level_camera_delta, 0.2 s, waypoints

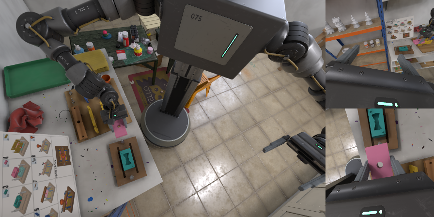R -118 732 235, 16 92 -37, -92 1 -39, 56. L 421 410 34, -87 28 -40, -28 39 88, 110. Camera 862, 13 89 43, 99 -14 0

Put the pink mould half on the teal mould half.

R533485403500504501487 L500500500500500500500
